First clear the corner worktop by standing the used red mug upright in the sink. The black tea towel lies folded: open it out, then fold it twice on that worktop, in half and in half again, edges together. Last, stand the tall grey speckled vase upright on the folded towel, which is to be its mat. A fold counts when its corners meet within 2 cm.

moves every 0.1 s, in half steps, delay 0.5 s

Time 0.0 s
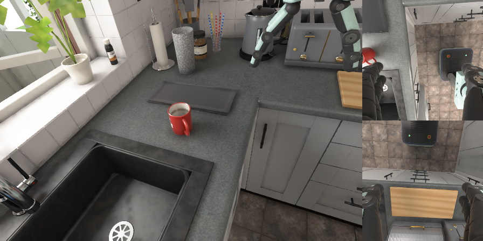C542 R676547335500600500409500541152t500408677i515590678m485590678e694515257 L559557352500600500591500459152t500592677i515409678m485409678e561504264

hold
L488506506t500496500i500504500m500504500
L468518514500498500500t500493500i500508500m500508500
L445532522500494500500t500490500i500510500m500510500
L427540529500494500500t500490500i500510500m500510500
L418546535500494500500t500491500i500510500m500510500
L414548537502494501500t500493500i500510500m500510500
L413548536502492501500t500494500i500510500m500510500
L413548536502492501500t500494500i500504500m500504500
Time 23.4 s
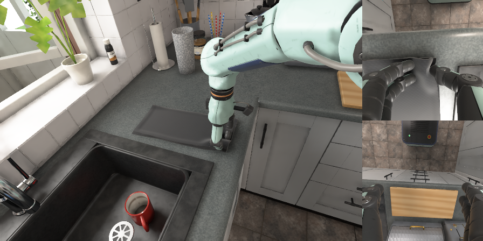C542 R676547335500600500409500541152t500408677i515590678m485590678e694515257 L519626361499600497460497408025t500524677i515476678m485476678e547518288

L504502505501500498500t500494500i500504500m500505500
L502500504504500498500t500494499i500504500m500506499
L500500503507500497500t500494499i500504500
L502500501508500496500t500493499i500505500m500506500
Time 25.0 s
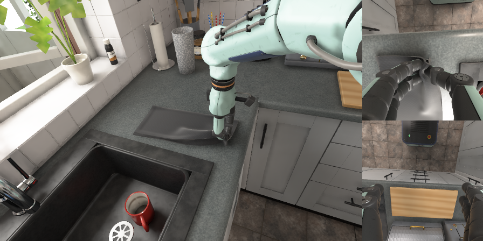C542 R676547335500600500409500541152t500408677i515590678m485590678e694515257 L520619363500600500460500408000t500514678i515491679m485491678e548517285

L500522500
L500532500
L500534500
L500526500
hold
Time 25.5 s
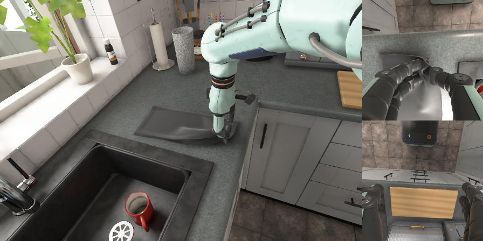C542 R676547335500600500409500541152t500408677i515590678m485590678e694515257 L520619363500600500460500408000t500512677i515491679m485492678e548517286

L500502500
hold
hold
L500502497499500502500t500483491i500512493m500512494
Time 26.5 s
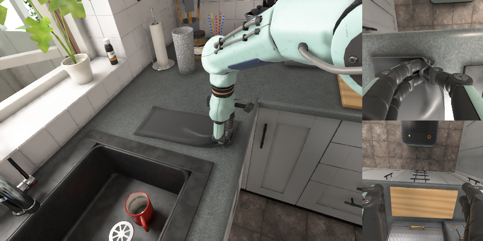C542 R676547335500600500409500541152t500408677i515590678m485590678e694515257 L520626363500600500460499408000t500512677i515491678m485492678e547519288

L496500495504500498500i500491500
L496502492i500496500
L499502492i500500501m500499500
L497502493i500503501m500502500
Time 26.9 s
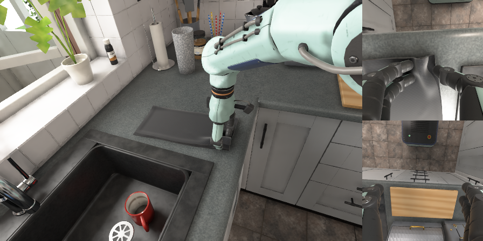C542 R676547335500600500409500541152t500408677i515590678m485590678e694515257 L519626362499600499460498408050t500537676i515465677m485466678e547518287

L497500493i500505501m500505500
L497500493i500506500m500506500
L497500493i500506500m500506500
L496500495i500506500m500506501
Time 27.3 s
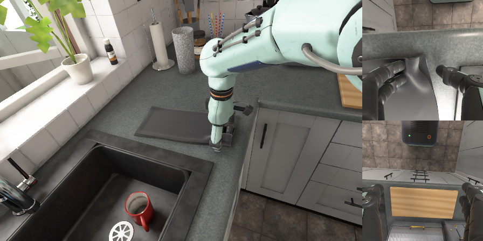C542 R676547335500600500409500541152t500408677i515590678m485590678e694515257 L518626360500600500460501408062t500539676i515455677m485454678e547517286

L497500493i500505500m500505501
L497502493i500504500m500504501
L497502493i500503500m500503500
L497502493
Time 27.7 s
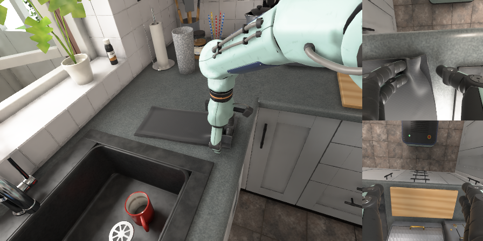C542 R676547335500600500409500541152t500408677i515590678m485590678e694515257 L518626359500600501460501408057t500539676i515459678m485459678e547517285

hold
hold
hold
hold
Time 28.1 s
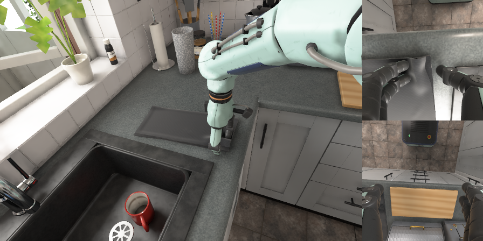C542 R676547335500600500409500541152t500408677i515590678m485590678e694515257 L518626358500600501460501408053t500539676i515464678m485463679e547516284

L500500503497500500500t500497501i500504500m500505500
L502500504496500502500t500496501i500505500m500506500
L503502507t500495500i500505500m500506500
L503502507t500494500i500505500m500506500
L503502507497500500500t500494500i500505500m500506500
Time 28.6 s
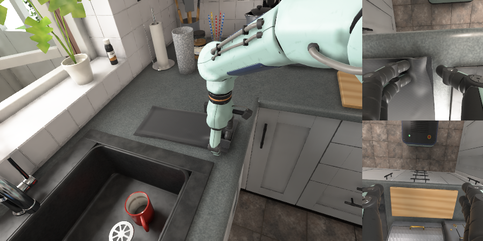C542 R676547335500600500409500541152t500408677i515590678m485590678e694515257 L517626357500600501460501408052t500539676i515464678m485464678e547516284

L503500507496500502500t500494500i500505500m500506500
L503500507495500504500t500494500i500505500m500506500
L503502507493500503500t500494500i500505500m500506500
L503502507493500503500t500494500i500505500m500506500
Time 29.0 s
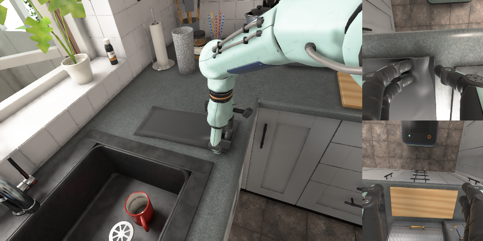C542 R676547335500600500409500541152t500408677i515590678m485590678e694515257 L518626359500600499460499408041t500533677i515470678m485470678e547517285

L503500507492500504500t500494500i500505500m500506500
L504500505492500504500t500494500i500505500m500506500
L503502507493500503500t500494499i500505500m500506499
L503502507493500503500t500494499i500504500m500506499
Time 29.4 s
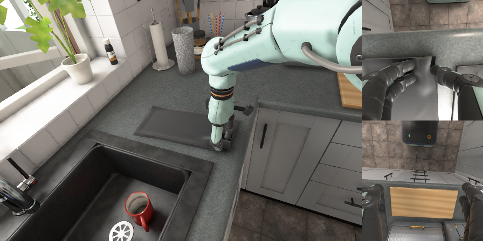C542 R676547335500600500409500541152t500408677i515590678m485590678e694515257 L518626360498600496460495408027t500525677i515476678m485477678e547518287

L503502507t500495500i500504500m500505500
L504500508t500496500i500504500m500504500
L503500507t500495500i500504500m500504500
L503502507503500500500t500495500i500504501m500505500
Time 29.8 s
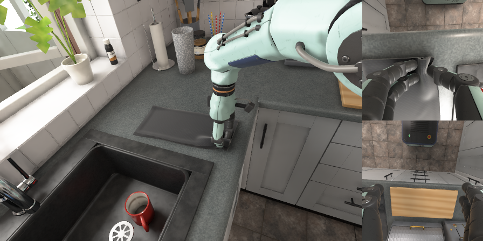C542 R676547335500600500409500541152t500408677i515590678m485590678e694515257 L519626361496600491460490409013t500518677i515482678m485483678e547520291

L504502505505500496500t500494499i500504500m500505500
L503500502507500497500t500498499i500505500m500505500
L500500503507500497500i500505500m500506500
Li500506500m500507500
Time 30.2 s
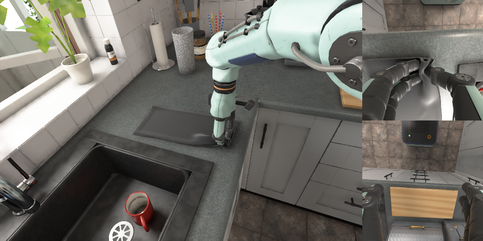C542 R676547335500600500409500541152t500408677i515590678m485590678e694515257 L519626362495599489460488409004t500514677i515487678m485488678e547521292

L500498500i500506499m500506499
L500486500t500493497i500504498
L500472500t500485494i500509496m500510495
L500464500t500478490i500514493m500516492
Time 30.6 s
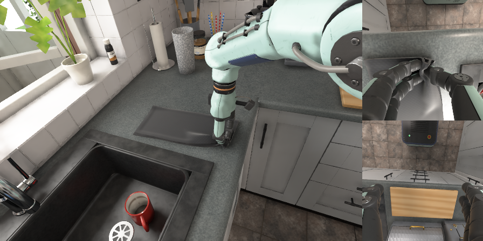C542 R676547335500600500409500541152t500408677i515590678m485590678e694515257 L520626363497600493460492409001t500515678i515490679m485491679e547520291

L500466500t500476489i500516492m500517491
L500478500
hold
hold
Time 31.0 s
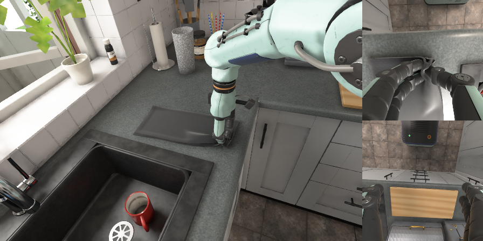C542 R676547335500600500409500541152t500408677i515590678m485590678e694515257 L520623363497600494460493409000t500515678i515492679m485493679e547519290

hold
hold
L501514498503502500500
L501530498504502498500
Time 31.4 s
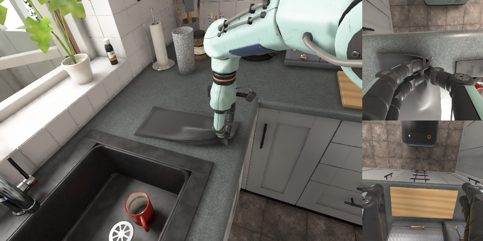C542 R676547335500600500409500541152t500408677i515590678m485590678e694515257 L520618363497600494460493408000t500514678i515493678m485494679e548518289

L501536498505500496500
L500532500507500497500
L498520499
hold
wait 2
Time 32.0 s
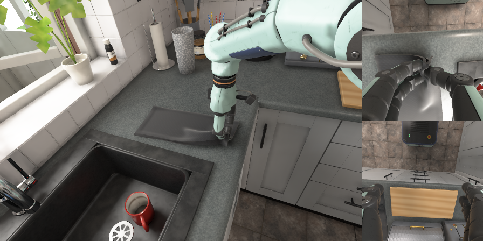C542 R676547335500600500409500541152t500408677i515590678m485590678e694515257 L520622363498600495459495409000t500514678i515493678m485494679e547519289

L501502498494500501500t500478489i500515493
L500504497489500505500t500488493i500506496m500507495
L498504496t500505498i500489499m500489499
L497502493t500518499i500478500m500477499
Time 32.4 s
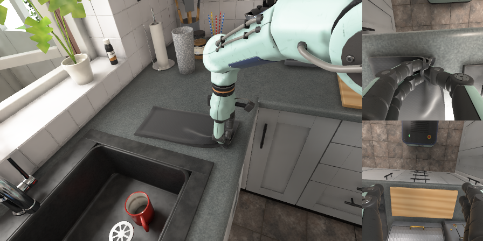C542 R676547335500600500409500541152t500408677i515590678m485590678e694515257 L520626363499600498459498409000t500513677i515493678m485494679e547519289

L497500490t500520501i500476501m500476501
L497500493501500498500i500479501m500478501
L498502496504500498500t500505500i500486500m500485500
L497502493507500497500i500490500m500490500
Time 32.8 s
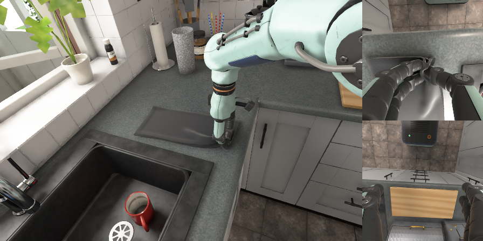C542 R676547336500600500409500541152t500408677i515590678m485590678e694515257 L520626363497600493459493409000t500514676i515491677m485491677e547520291

L497502493
L499502494i500497501
L498502496501500498500i500500501m500500501
L497502493i500502501m500501501
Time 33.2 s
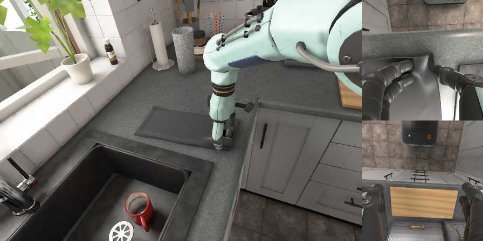C542 R676547335500600500409500541152t500408677i515590678m485590678e694515257 L519626361498600494460494409044t500533677i515467677m485467678e547519289

L496502492i500503501m500503501
L497502493i500504500m500504500
L497502493i500505500m500505500
Li500505500m500505500
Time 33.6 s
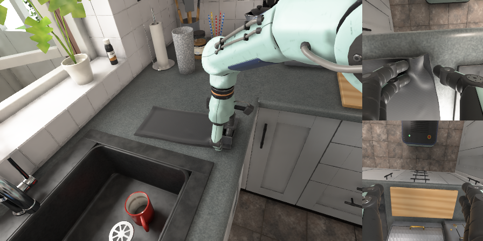C542 R676547335500600500409500541152t500408677i515590678m485590678e694515257 L518626360499600497459497409048t500533676i515462678m485462678e547518287

Li500505500
Lm500504500
hold
Li500502500
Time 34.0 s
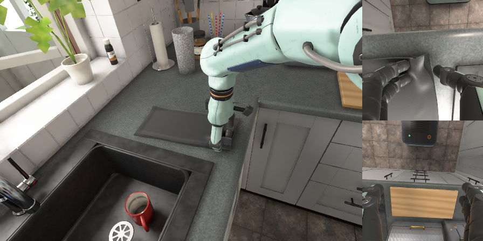C542 R676547335500600500409500541152t500408677i515590678m485590678e694515257 L518626359499600498459498409045t500533676i515465678m485465678e547517286

hold
L500502500500500500500t500497500i500504500m500504500
L500502503t500495500
L502504504504500498500
L502506504510502497500t500496499i500504499m500504499
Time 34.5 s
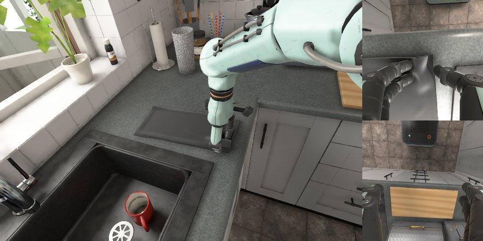C542 R676547335500600500409500541152t500408677i515590678m485590678e694515257 L518626359499600498459497409040t500533676i515470678m485470678e547517286

L502506501513500495500t500499500i500501500m500501500
L501506498515500493500t500498500i500501500m500501500
L500504497512500494500t500496499i500502500m500502500
L498504499507500497500t500495499i500503500m500503500
Lt500497500i500502500m500502500
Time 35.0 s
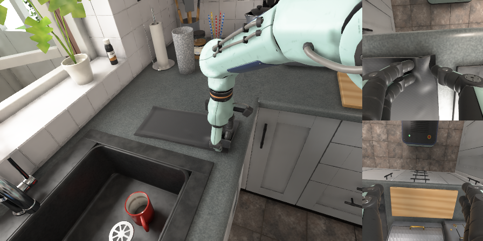C542 R676547335500600500409500541152t500408677i515590678m485590678e694515257 L518627360501600501459501409031t500528676i515475678m485475678e547517285

hold
Lt500501501
hold
L500504497t500503500i500498500m500498500
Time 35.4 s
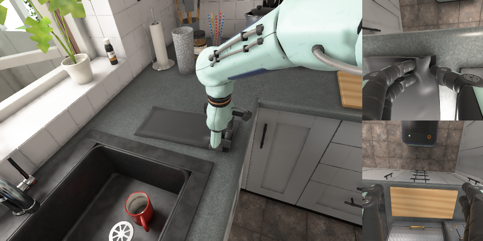C542 R676547335500600500409500541152t500408677i515590678m485590678e694515257 L518627359504600509459510409025t500524675i515477677m485477677e547515282

L498504496t500508501i500493501m500494501
L497504493497500500500t500510501i500491501m500491501
L497502493t500509501i500491501m500491501
L498502496t500508501i500492501m500492501
Lt500506501i500494500m500494500
Lt500505501m500495500
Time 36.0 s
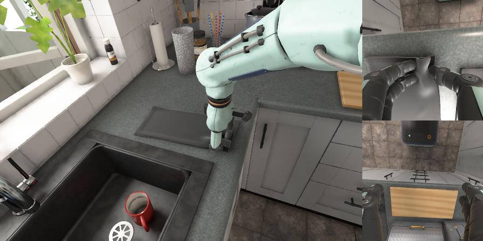C542 R676547335500600500409500541152t500408677i515590678m485590678e694515257 L518627359504600509459510409027t500526676i515476677m485476678e547515282

L498504499i500497500
hold
Lt500499500i500501500m500501500
Lt500495499i500505499m500505499
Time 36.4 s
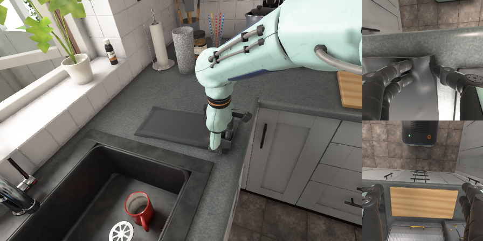C542 R676547335500600500409500541152t500408677i515590678m485590678e694515257 L518627358504600508459509409044t500534676i515467678m485467678e547515282

L500502500496500502500t500489497i500509498m500510498
L500500503490500503500t500482495i500514497m500514497
L502498504489500505500t500483495i500514497m500514497
L502500504t500487497i500512498m500512498
L502500504t500495499
L504500505t500500502i500502501m500503501
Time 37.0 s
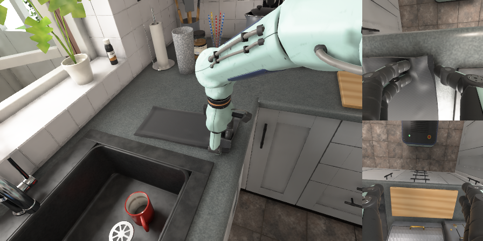C542 R676547335500600500409500541152t500408677i515590678m485590678e694515257 L518627358503600508459508409041t500532676i515468677m485468677e547515282

L504500505504500498500t500503503i500499502m500500502
L500502503511500495500t500504503i500498502m500498502
L500504500515500493500
L500506497517500493500
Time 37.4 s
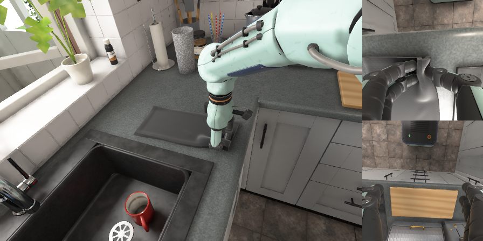C542 R676547335500600500409500541152t500408677i515590678m485590678e694515257 L518627359501600502459502409008t500513671i515483674m485482675e547517284

L500506497513500495500t500502501i500498501m500498501
hold
L499504502501500498500t500503502i500498501m500498501
Li500498501m500498501
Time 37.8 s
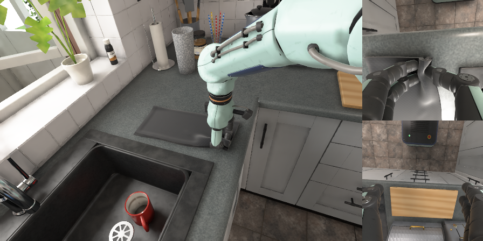C542 R676547335500600500409500541152t500408677i515590678m485590678e694515257 L518627360503600507459508409011t500516674i515483676m485483676e547516282

L500506500t500503502
hold
hold
Lt500506502i500496501m500496501
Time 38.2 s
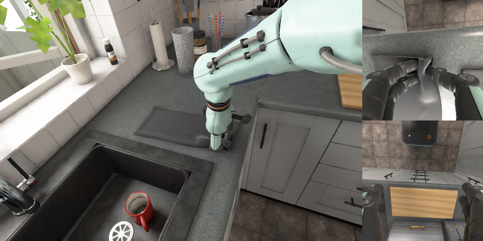C542 R676547335500600500409500541152t500408677i515590678m485590678e694515257 L518627359506599514459515410012t500516674i515482677m485482677e547514280

L498506496497500500500t500511502i500492501m500492501
L497506493496500502500t500515502i500490501m500489501
L497506493496500502500t500515501i500491500m500490500
L497508493t500514502i500493500m500493500
L498508496497500500500t500512502i500495500m500495500
Lt500511502i500498500m500499500
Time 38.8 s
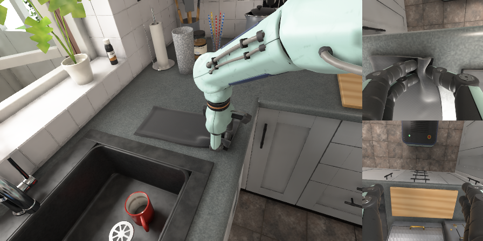C542 R676547335500600500409500541152t500408677i515590678m485590678e694515257 L518627359506599514459515410018t500518675i515478678m485478678e547515280

Lt500511502
Lt500510503m500501500
Lt500502501i500501500m500502499
Lt500496500i500504499m500505499
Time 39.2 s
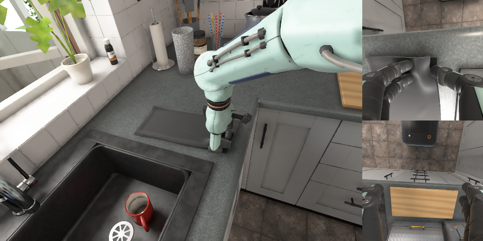C542 R676547335500600500409500541152t500408677i515590678m485590678e694515257 L518627358505599512459513410037t500528675i515469678m485469678e547514280

Lt500492498i500507498m500507498
Lt500492499i500507499m500506499
L500508500t500496500i500504500
Lt500500501
R500500500 Lm500500501
